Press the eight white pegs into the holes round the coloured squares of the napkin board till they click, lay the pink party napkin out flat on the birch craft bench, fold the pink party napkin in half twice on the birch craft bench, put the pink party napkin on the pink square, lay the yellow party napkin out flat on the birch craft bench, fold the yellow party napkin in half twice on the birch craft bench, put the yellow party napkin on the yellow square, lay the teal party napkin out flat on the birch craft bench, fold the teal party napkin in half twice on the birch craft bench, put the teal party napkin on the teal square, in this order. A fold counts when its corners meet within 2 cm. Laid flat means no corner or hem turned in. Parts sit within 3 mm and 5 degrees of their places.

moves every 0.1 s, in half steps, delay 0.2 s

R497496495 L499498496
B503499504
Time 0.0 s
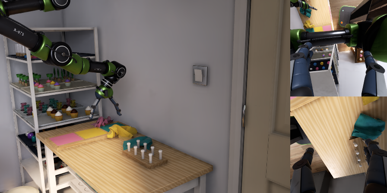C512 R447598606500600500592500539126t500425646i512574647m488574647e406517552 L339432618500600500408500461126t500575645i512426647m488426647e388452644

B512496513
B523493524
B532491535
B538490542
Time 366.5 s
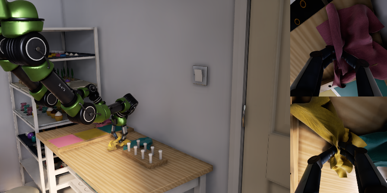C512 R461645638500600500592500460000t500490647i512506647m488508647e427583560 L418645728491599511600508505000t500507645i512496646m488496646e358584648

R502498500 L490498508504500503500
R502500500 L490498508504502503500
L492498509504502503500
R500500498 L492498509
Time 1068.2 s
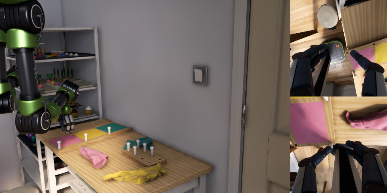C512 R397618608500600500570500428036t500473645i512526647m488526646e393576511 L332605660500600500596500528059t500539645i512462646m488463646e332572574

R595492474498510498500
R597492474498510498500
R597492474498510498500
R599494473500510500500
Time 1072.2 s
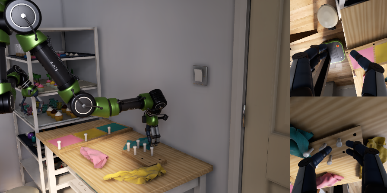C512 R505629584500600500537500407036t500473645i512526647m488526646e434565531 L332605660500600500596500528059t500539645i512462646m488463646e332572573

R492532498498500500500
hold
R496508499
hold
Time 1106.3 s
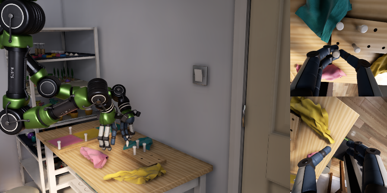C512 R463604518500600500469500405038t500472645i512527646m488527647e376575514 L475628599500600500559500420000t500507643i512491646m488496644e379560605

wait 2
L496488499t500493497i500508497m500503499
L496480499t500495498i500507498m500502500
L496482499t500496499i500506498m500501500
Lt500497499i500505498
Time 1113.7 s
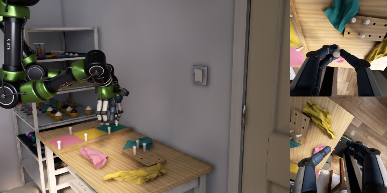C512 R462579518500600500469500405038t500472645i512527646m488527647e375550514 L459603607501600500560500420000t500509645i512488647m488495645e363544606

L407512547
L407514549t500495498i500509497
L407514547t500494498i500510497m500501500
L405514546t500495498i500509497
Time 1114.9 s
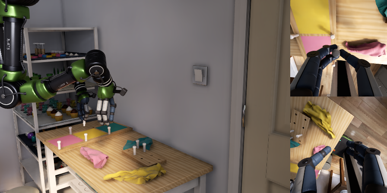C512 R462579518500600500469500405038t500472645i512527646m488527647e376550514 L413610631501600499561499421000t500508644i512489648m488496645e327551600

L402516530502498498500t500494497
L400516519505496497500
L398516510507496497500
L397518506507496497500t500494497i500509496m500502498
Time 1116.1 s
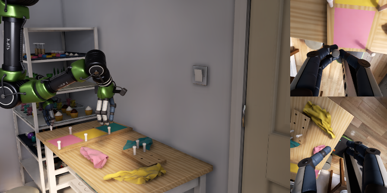C512 R462579518500600500469500405038t500472645i512527646m488527647e376550514 L363619640507600507566501425000t500507644i512490647m488497644e315546571

hold
Lt500497499i500506498m500500501
hold
hold
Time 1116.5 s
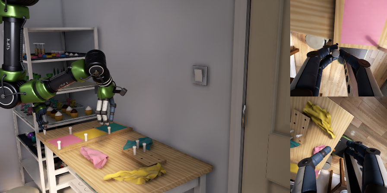C512 R462579518500600500469500405038t500472645i512527646m488527647e376550514 L354625641508599509568501426000t500507644i512490647m488497644e319546568

hold
L498504500500502500500
L498510500500506500500
L498516498502510500500
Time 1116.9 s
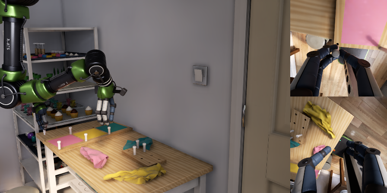C512 R462579518500600500469500405038t500472645i512527646m488527647e376550514 L354625641507599509568502426000t500508644i512489647m488496645e319546568

L498520498502512500500
L498524498502514500500
L496524497502514500500
L496522497502512500500
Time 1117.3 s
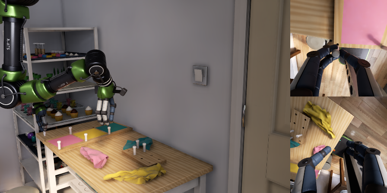C512 R462579518500600500469500405038t500472645i512527646m488527647e376550514 L354627641507599509564502423000t500508644i512489647m488497645e319546569

L496516497500510500500
hold
hold
hold
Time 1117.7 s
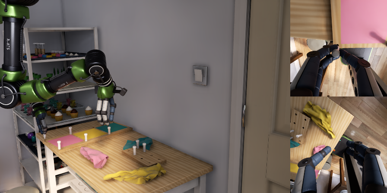C512 R462579518500600500469500405038t500472645i512527646m488527647e376550514 L354631640508599510558503419000t500508644i512489647m488497645e320546570

hold
L500504500
L500508500
L500512500
L500512500
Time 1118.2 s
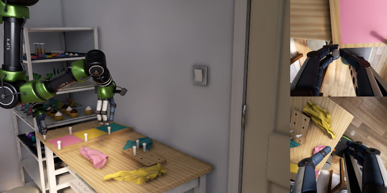C512 R462579518500600500469500405038t500472645i512527646m488527647e376550514 L354632640508599509557503418000t500508644i512489647m488497645e320547571

hold
hold
hold
hold
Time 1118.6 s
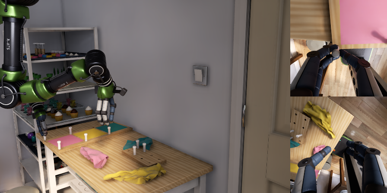C512 R462579518500600500469500405038t500472645i512527646m488527647e376550514 L354634640508599509557503418000t500508644i512489647m488497645e320547572

hold
L498502498
L498504500
L498506500
L498506500
L500506500
L500506500
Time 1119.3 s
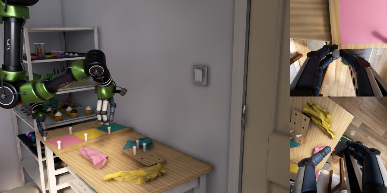C512 R462579518500600500469500405038t500472645i512527646m488527647e376550514 L354634640508599509557503418000t500508644i512489647m488497645e320547572

L500506500
L500506498
L498508498
L498500500t500495498i500507497m500501499
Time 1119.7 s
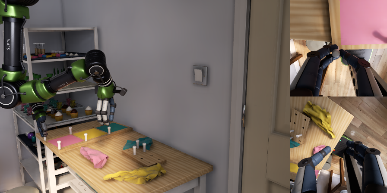C512 R462579518500600500469500405038t500472645i512527646m488527647e376550514 L354635641508599509557503418000t500508644i512489647m488497645e320547572

Li500508497m500502499
hold
L500498500
hold
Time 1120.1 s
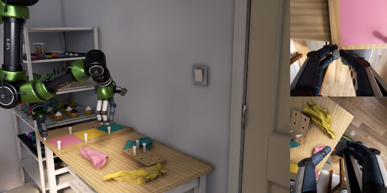C512 R462579518500600500469500405038t500472645i512527646m488527647e376550514 L354635640508599509557503418000t500507644i512490647m488497645e320547572

hold
hold
L498500500t500492496i500510496m500504498
L498502500t500491496
L500506500
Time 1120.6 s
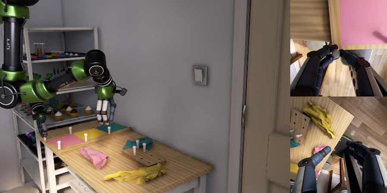C512 R462579518500600500469500405038t500472645i512527646m488527647e376550514 L354635640508599509557503418000t500507644i512490647m488497645e320547572

L500508498i500510496
L498508498m500504498
L498510500t500491496i500511496m500505498
L498512500t500489495i500512495m500507497
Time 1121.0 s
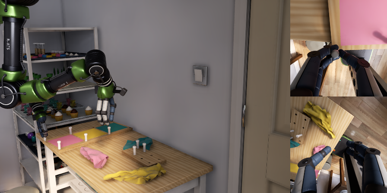C512 R462579518500600500469500405038t500472645i512527646m488527647e376550514 L354636640508599509557503418000t500506643i512491646m488498644e320547573

L498512500
L498512500t500489495m500507497
L498512502m500507497
hold
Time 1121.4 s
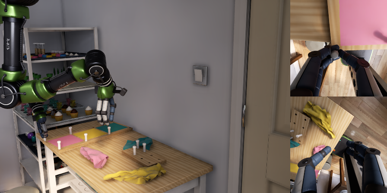C512 R462579518500600500469500405038t500472645i512527646m488527647e376550514 L354637640508599509557503418000t500504643i512493646m488498644e320547573

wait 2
L498508502t500491496m500505498
L498510500t500493497i500507498m500504499
L498512500t500494497i500505498m500503499
L500512500t500495498m500502499
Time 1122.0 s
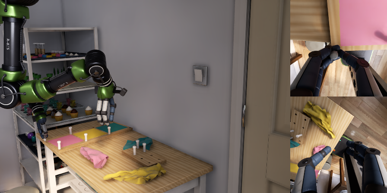C512 R462579518500600500469500405038t500472645i512527646m488527647e376550514 L354638640508599509557503418000t500504643i512495645m488499644e320547573

L500514500i500504498
L500514500t500495498i500503499m500501500
L500514500
hold
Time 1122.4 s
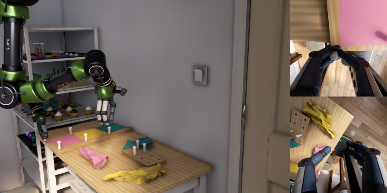C512 R462579518500600500469500405038t500472645i512527646m488527647e376550514 L354638640508599509557503418000t500505643i512496645m488499643e320547573

L500512502t500496498
Li500502499
hold
Lm500500501
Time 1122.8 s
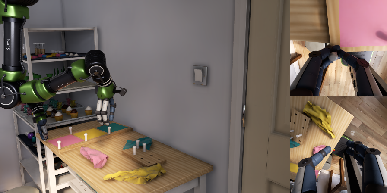C512 R462579518500600500469500405038t500472645i512527646m488527647e376550514 L354639640508599509557503418000t500504643i512495645m488499643e320548574

Lt500496499
hold
Li500503499m500501500
L500506498t500488494i500508497m500506497
L503506496t500480488i500515493m500513493
Lt500480487i500516492
L501506496m500514493
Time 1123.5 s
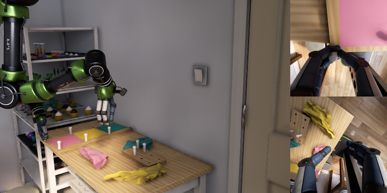C512 R462579518500600500469500405038t500472645i512527646m488527647e376550514 L354640640508599510557503418000t500504643i512496645m488499643e320548574

L500504498
Lt500482489
Lm500513493
hold
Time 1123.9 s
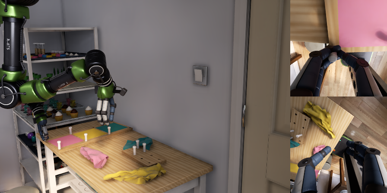C512 R462579518500600500469500405038t500472645i512527646m488527647e376550514 L355640640508599509557503418000t500502642i512497644m488501643e320548574

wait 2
L498506498
L500508498
hold
L500510500
L500510500
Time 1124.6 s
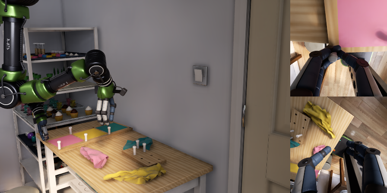C512 R462579518500600500469500405038t500472645i512527646m488527647e376550514 L355640640508599509557503418000t500502642i512497644m488501643e320548574

L500512500
hold
L498508502500500500500
hold
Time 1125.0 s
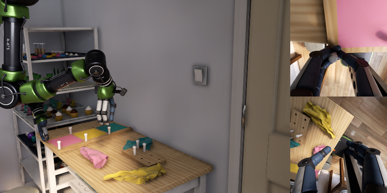C512 R462579518500600500469500405038t500472645i512527646m488527647e376550514 L355641639508599509557503418000t500502642i512497644m488502643e320548574

hold
L498502502
L498500502
L497498504
L497496504
L497494504
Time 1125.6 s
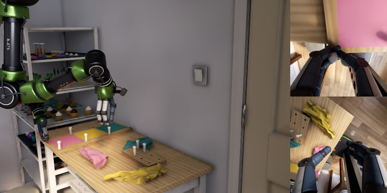C512 R462579518500600500469500405038t500472645i512527646m488527647e376550514 L355641639508599509557503418000t500502642i512497644m488502643e320548574

hold
L498496502
Lt500487493i500511495m500508496
Lt500489495i500509496m500506497
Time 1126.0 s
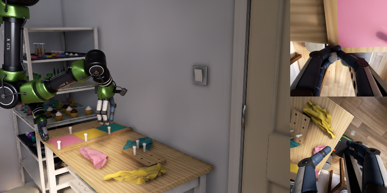C512 R462579518500600500469500405038t500472645i512527646m488527647e376550514 L355641640508599509557503418000t500502642i512497644m488501643e320548574

hold
Lt500488494i500510495
Li500511495m500508497
Lm500508496
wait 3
L498496500i500512494
hold
hold
L498498500497500504500t500494497i500506497m500504498
L498498500495500507500t500499500i500500501m500501500
L500500500492500509500t500501500i500498500m500498500
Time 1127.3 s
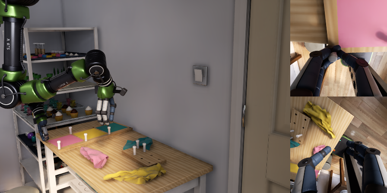C512 R462579518500600500469500405038t500472645i512527646m488527647e376550514 L355641640508599509557503418000t500502642i512497645m488501644e320548574

L500502500492500511500t500503500i500497500m500497500
L500504500490500510500t500502499
L498506500490500508500m500497500
L498504500493500507500i500497501
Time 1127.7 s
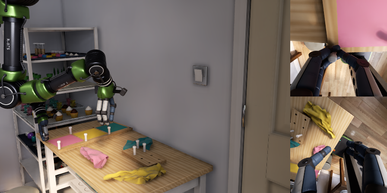C512 R462579518500600500469500405038t500472645i512527646m488527647e376550514 L355641640503600505557502418000t500504643i512495645m488499644e320548577

Lm500496501
Li500496501
Lm500495502
Li500496502
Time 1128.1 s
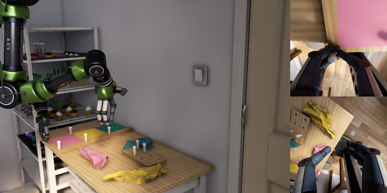C512 R462579518500600500469500405038t500472645i512527646m488527647e376550514 L355641640500600501557501418000t500505642i512495644m488499643e320549580

Li500495502m500495502
L496506499502500500500m500495502
L496508499505500503500i500495502m500495502
L496512499509500506500m500494502
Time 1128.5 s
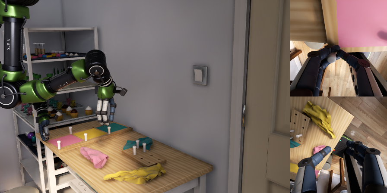C512 R462579518500600500469500405038t500472645i512527646m488527647e376550514 L355641640499600501557501418000t500505642i512494644m488498643e320549580

L498514498511500508500m500494503
L498516498513500509500i500495502
L496516499513500509500m500494503
L496516499511500506500m500494503
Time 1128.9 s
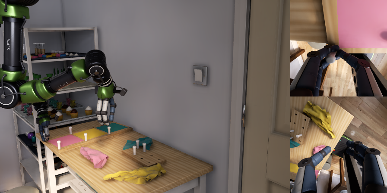C512 R462579518500600500469500405038t500472645i512527646m488527647e376550514 L355642640496600506556508418000t500505642i512493644m488498643e319549579

Lt500501501i500496503m500494503
hold
Lm500493503
Lt500502502i500495503
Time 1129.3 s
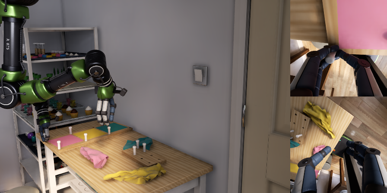C512 R462579518500600500469500405038t500472645i512527646m488527647e376550514 L355642640493599512556514418000t500504641i512493644m488498643e316548577

hold
L500500502
L500502502500500500500t500503503i500495504m500493504
hold
L497502504t500504502i500496503
hold
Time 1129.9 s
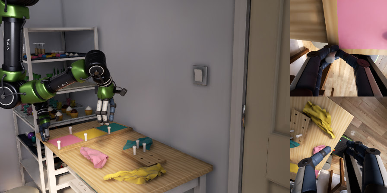C512 R462579518500600500469500405038t500472645i512527646m488527647e376550514 L355642640493599512556514419000t500504642i512492645m488497644e316548577

L500500500
L500500500
Lt500504501m500493502
Li500496501
hold
